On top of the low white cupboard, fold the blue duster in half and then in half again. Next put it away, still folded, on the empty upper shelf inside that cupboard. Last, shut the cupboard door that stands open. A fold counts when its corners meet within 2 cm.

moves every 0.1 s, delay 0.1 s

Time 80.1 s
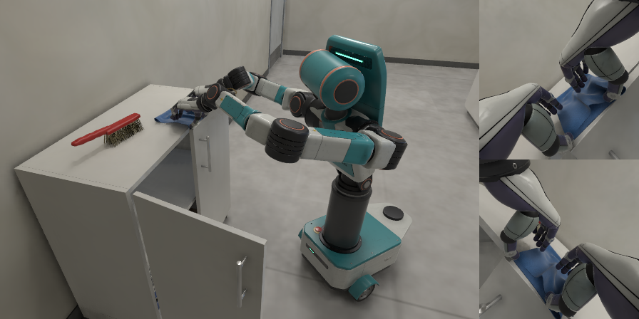C533 R458630543459591501409459503046t516518621i521579623m504579623r488579619l473581607e520630616 L450630523465591521578541452046t515483622i521421623m504421623r487421619l472419607e532602433

R503500512e498533492 L500501502t499502500
R503501513t498495501 L500501503t499503500
R502501512 L499500504
R501501511t496494500 L498500504t499504500
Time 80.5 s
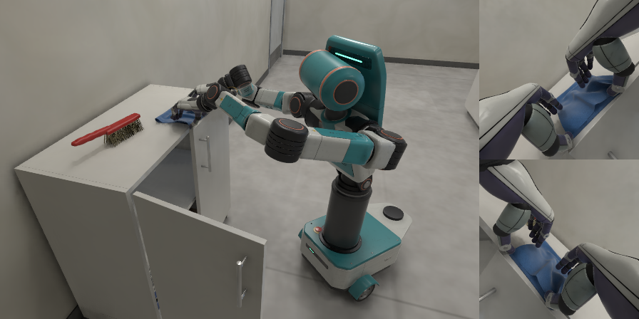C533 R459630548459591500409459503045t517519622i521579623m504579623r488579619l473581607e519644613 L450631524466591521578540452045t516482622i521421623m504421623r487421619l472419607e531602434

R499500509t495493500 L497500504t498504500
R498500507 L496500504
R497500505t495493501 L496500504t497502501
R496501503t495495501 L496500503
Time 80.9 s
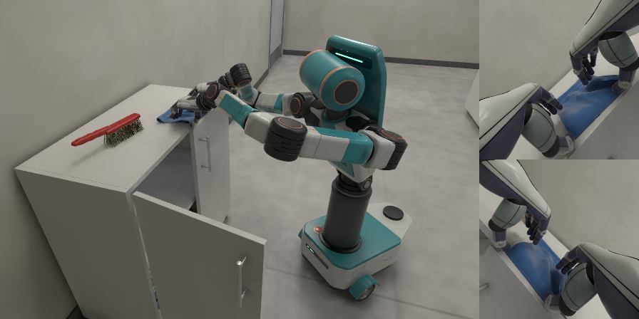C533 R459630551459591501409459503048t517516622i521579623m504579623r488579619l473581607e520649612 L449630526466592521578540452049t516485621i521421623m504421623r487421619l472419607e531602436

R497501503 L496501502
Rt494496500 Lt497499500
R498502501 Lt496498500
Lt496497499
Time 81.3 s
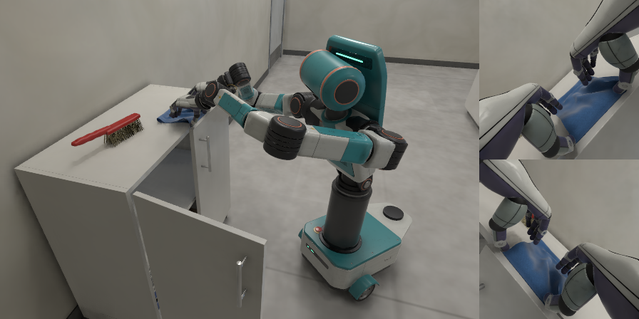C533 R458630552459591501409459503049t516515622i521579623m504579623r488579619l473581607e520649612 L449630527466592521578540452051t516488622i521421623m504421623r487421619l472419607e531602437

Lt496496499
Rt493497500 Lt496495499
Lt496495499
Rt493498500 L497502500t496494499
hold
Lt496493499
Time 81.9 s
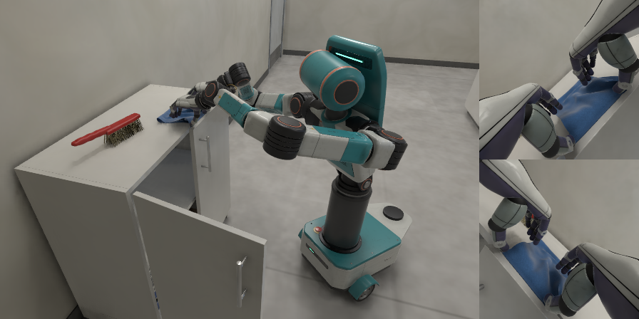C533 R458630552459591501409459503049t515515622i521579623m504579623r488579619l473581607e520649612 L449630527466592521578540452051t515487622i521421623m504421623r487421619l472419607e530602437

R500499501 L498500499t496492499
R501494501t494499499 L500497499t496492498
R504489503 L503492497
R508485505t502501500 L506486494t502502500e505490493
R510484507t504502501 L506485492t503504501
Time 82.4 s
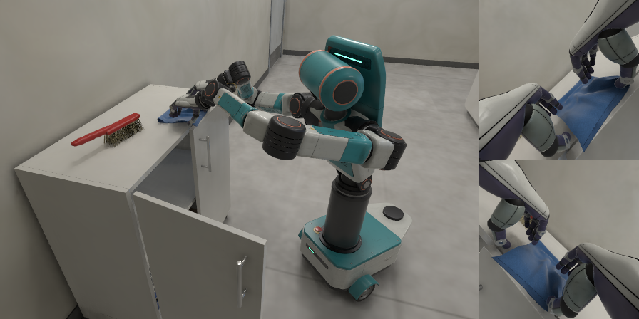C533 R458628553459591501409459503050t510514621i521579623m504579623r488579619l473581607e519647613 L449629526466592521578540452043t512480621i521421623m504421623r487421619l472419607e531601436

R510485509t505502501 L505486492
R510487509 L504487492
R509488507 L503489493
R506492505 L502493495
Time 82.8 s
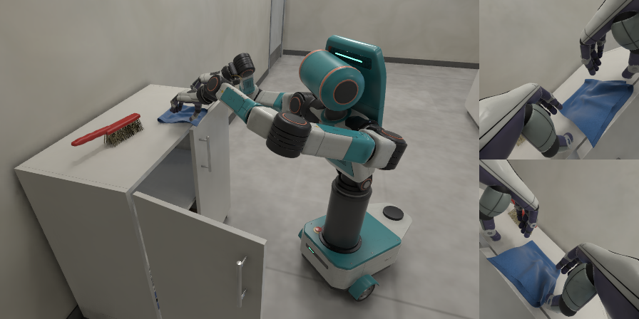C533 R463621557459591501409459503048t514516622i521579623m504579623r488579619l473581607e519646613 L451622523465591521578541452047t515483622i521421623m504421623r487421619l472419607e533598433

L501497498
R500499501
R500499500
Lt500501500m500499500l500499500
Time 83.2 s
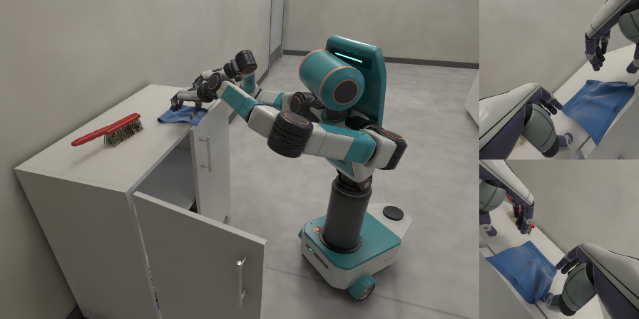C533 R464619558459591501409459503048t515516622i521579623m504579623r488579619l473581607e519645613 L451621521465591521578540452047t515483622i521421623m504421623r487421619l472419607e534597432

R501499501500499500500 L507502504501499502500t500502500i500499500r500499500
R501498503500497500500e503503501 L516507509503497505500
R502496506500495500500e504505501 L523511513504495508500
R502495508500493500500e504509500 L526513515504494509500
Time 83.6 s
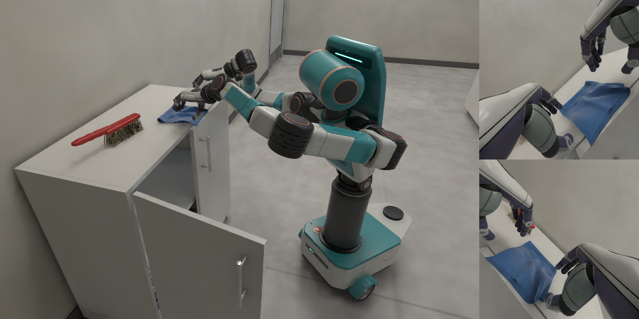C533 R464619558459591500409459501048t515516622i521579623m504579623r488579619l473581607e520645613 L454622523462590522577544455049t515485622i521420623m504420623r487420619l472419607e534597431

R502494509500492500500 L522514517504495507500
R502493510500492500500 L515514520503497505500e493513509
R502493510500492500500 L507516519502498503500e493510513
R502494509500492500500 L501516517e493511514
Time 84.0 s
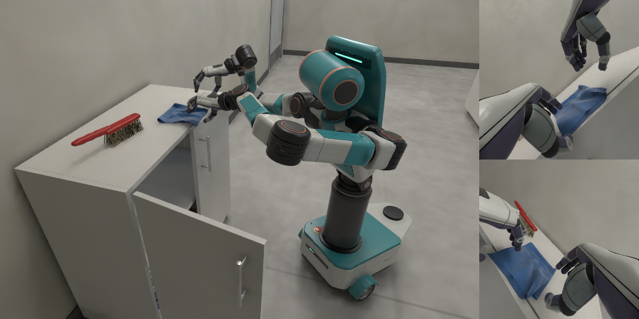C533 R465617562459591495409459490048t515516622i521579623m504579623r488579619l473581607e521650612 L463628531450583524575555463049t515485622i521420623m504420623r487420619l472419606e532603431

R501495507500494500500 L499514511
R501497505500496500500e503501502 L499512505
R501498503501497500500e504499503 L500511501
L501510500
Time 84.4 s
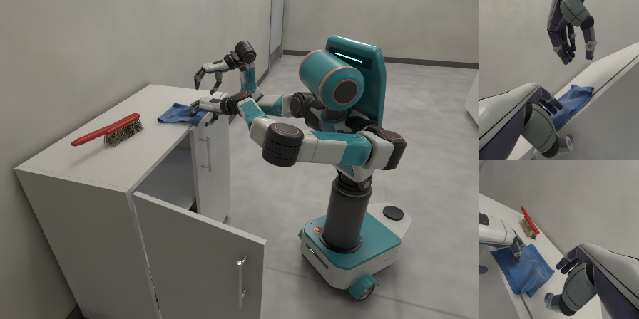C533 R466615565460591491411459482048t515516622i521579623m504579623r488579619l473581607e521652612 L463635536449583524575556464050t515485622i521420623m504420623r487420619l472419606e530607436

R501499500 L503509499501500503500
L505507498504500508500
L507505498506500511500
L507505498506500512500
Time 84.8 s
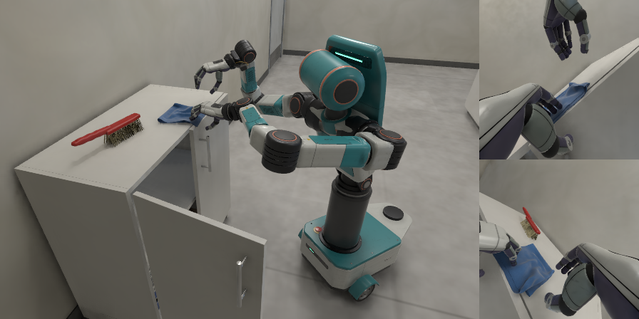C533 R466614565460591492411459480048t515516622i521579623m504579623r488579619l473581607e521652612 L464638536445579527571561466051t515485622i521419623m504419623r487420619l472419606e529613434

L507505498506500513500
L507506498506500513500i500502500
L506506499505500512500i500501500e503539495
L505505499505500512500e504541497
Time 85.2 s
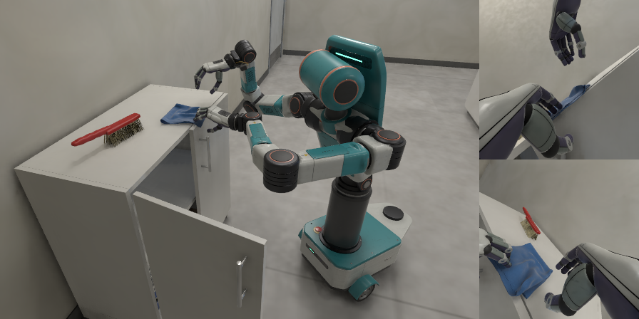C533 R466614565460591492411459480048t515516622i521579623m504579623r488579619l473581607e521652612 L467640535431564533558577472050t515485622i521420623m504419623r487420619l472419606e529626430

L502504499506500512500
L500504500506500513500m501502500
L499503500505500510500
L500502500m500501500
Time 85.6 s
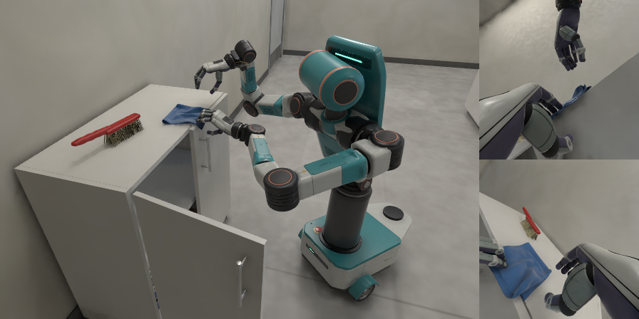C533 R466614565460591492411459480048t515516622i521579623m504579623r488579619l473581607e521652612 L467641535421547538543588479050t515485622i521420623m504420623r487420619l472419606e531642430

hold
hold
hold
hold
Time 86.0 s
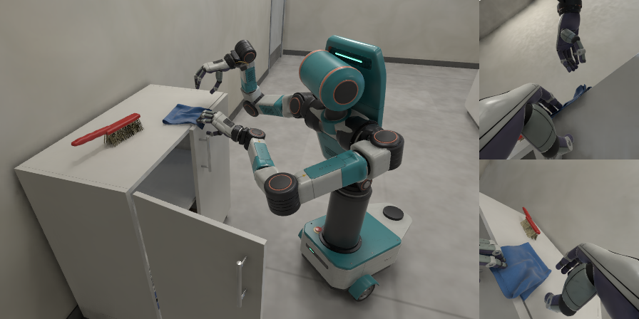C533 R466614565460591492411459480048t515516622i521579623m504579623r488579619l473581607e521652612 L467642535419544539539590481050t515485622i521420623m504420623r487420619l472419606e532645430

L500497500t500499500i500501500m500503500r500502500l500502500
L500494500t500496500i500504500m500506500r500505500l500505501
R500499500 L500494501l500503501
L500496500i500504500m500506500r500505500l500502500
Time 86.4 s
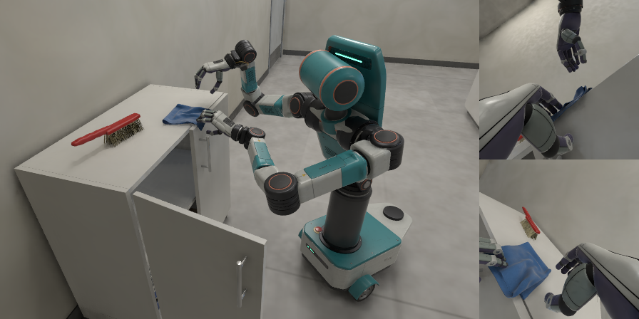C533 R466614566460591492411459481048t515516622i521579623m504579623r488579619l473581607e522652612 L467640535419544539539590481047t515484622i521421623m504422623r487422619l472421607e532645430

R500499499 L500496499t500498500i500505500m500506500r500505500l501504501
L500496499t500498500i500506500m500506500r500505500l500505501
L501497500t500496500i500506500m500506500r500505500l500508501
L501497501t500496500i500506500m500506500r500505500l500505500
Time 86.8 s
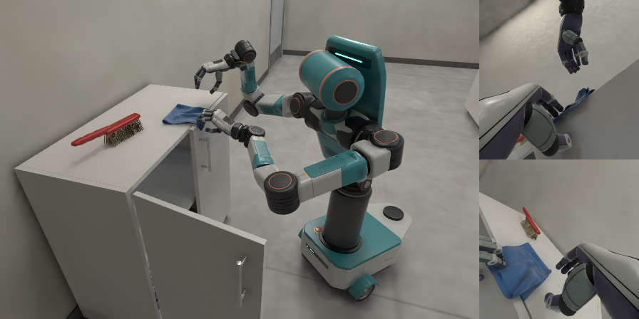C533 R466614565460591492411459480048t515516622i521579623m504579623r488579619l473581607e521651612 L467639535419544539540590481037t515481622i521427623m504430623r487428619l472426608e532644430

L501496501t500496500i500506500m500506500r500505500l500502500e499494500
L500496501t500496500i500506499m500506499r500505500
L500497501t500496500i500507499m500506499r500505500l500501500
R500500500 L500497501t500495500m500506500r500505500l500502500
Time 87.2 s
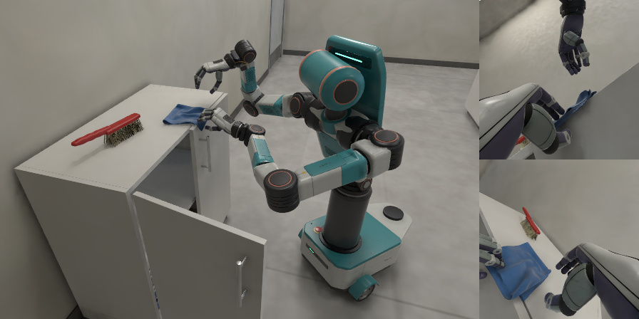C533 R466614565460591492411459480048t515516622i521579623m504579623r488579619l473581607e521651612 L467638535419544539539590481025t515476622i521435623m504437623r487434619l472430608e531642430

L501497501t500495500i500502500r500505500
L501497500t500495500i500501500m500505500r500505500
L500497500t500495500i500502500m500506500r500505500l500501500
L500496500t500495500m500506499r500505500l500504500
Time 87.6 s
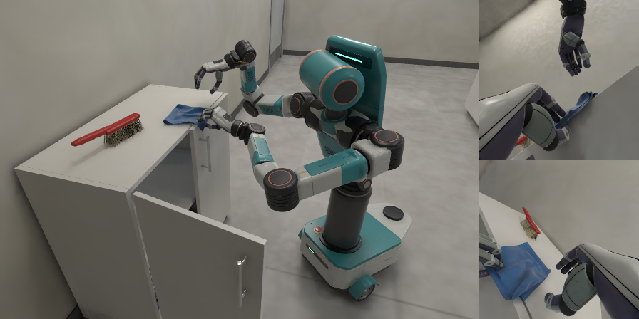C533 R466614565460591492411459480048t515516622i521579623m504579623r488579619l473581607e521652612 L467637535419544539540590481015t515470622i521439622m504442624r487441619l472432608e531641430

Lt500495500i500504499m500507499r500505500l500507500
L501497500t500495500i500504499m500507499r500505500l500508500
Lt500495500m500506500r500505500l501508499
L501499500t500495500r500505500l501507499
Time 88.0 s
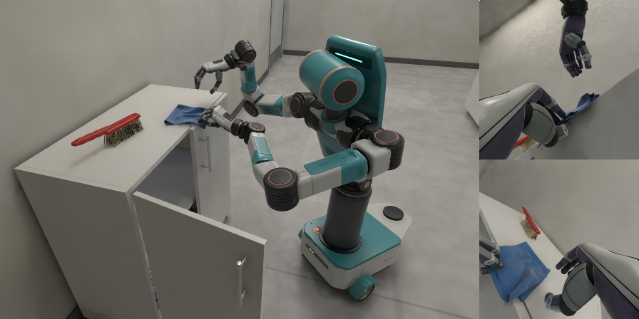C533 R466614565460591492411459480048t515516622i521579623m504579623r488579619l473581607e521652612 L467635535419544539539590481003t515465622i521443622m504449623r487447619l472439608e531641430

Lt500495500i500501500l500505499
Lt500493500
Lt500493499i500502499
L500500500t500492499i500504499
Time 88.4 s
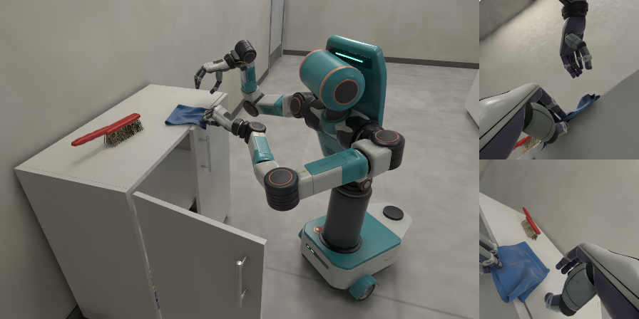C533 R466614565460591492411459480048t515516622i521579623m504579623r488579619l473581607e521652612 L468635535419544539539590481000t515462623i521444621m504450625r487452619l472446607e531641430

Lt500497498i500503499l500499500
Li500497501
Lt500500498i500503499m500496500
Li500502500
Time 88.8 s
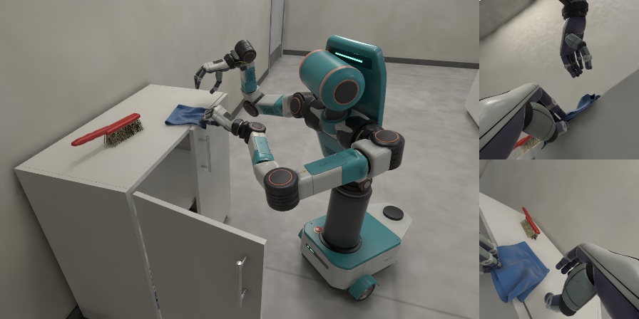C533 R466614566460591492411459481048t515516622i521579623m504579623r488579619l473581607e521652612 L468635535419544539539590481000t515461623i521443622m504449625r487452619l472445607e531641430

Li500504499
Li500503499m500497500
Li500501500
Lm500499499
Li500502499m501501499
Li500501500m501502499
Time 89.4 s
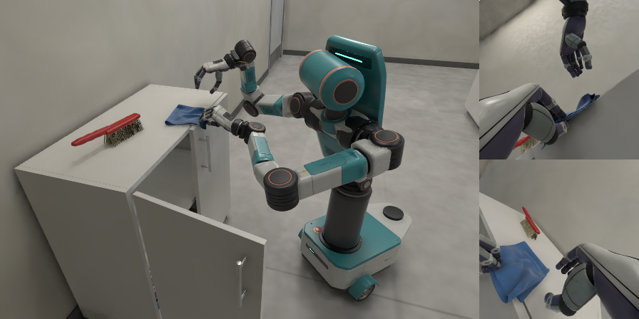C533 R466614566460591492411459481048t515516622i521579623m504579623r488579619l473581607e521652612 L467635535419544539539590481001t515461622i521446621m504444624r487452619l472445607e531641430

Li500502499m500503498
Li499503499
hold
Li499504498m500502498
Li500503499m501502498
Lt500498500i500504499m501503498
Li500504498
Li500502499
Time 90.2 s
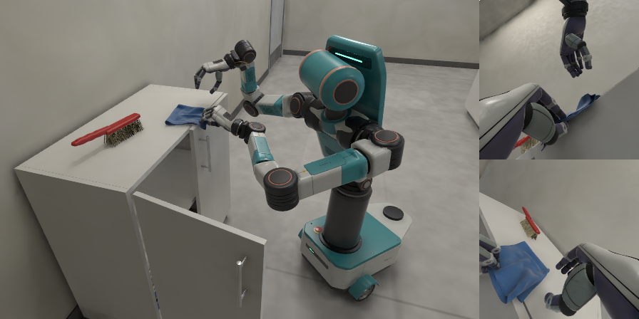C533 R466614566460591492411459481048t515516622i521579623m504579623r488579619l473581607e521652612 L467635535419544539539590481000t515463622i521448620m505448621r487452619l472445607e531641430

L501500499
Li500504499
hold
hold
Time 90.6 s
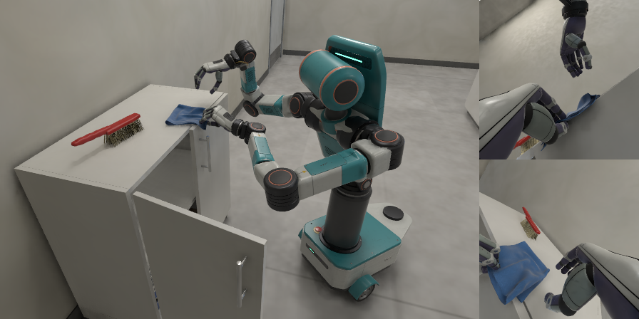C533 R466614565460591492411459480048t515516622i521579623m504579623r488579619l473581607e521652612 L468635535419544539539590481000t515463623i521448620m505449621r487452619l472445607e531641430

Li500501500
L499497500499500499500
L497493501498500497500i500499500
L496488503498500496500i500498500m500501499
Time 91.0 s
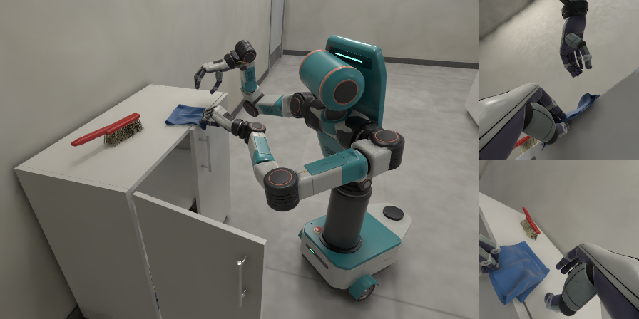C533 R466614565460591492411459480048t515516622i521579623m504579623r488579619l473581607e521652612 L467635535419545539540590481000t515463623i521448620m505449621r487452619l472445607e531640430

L495485503498500495500e496478503
L493484503497500494500e496473503
L491482503496500493500e496471504
L490482503497500493500e497472505
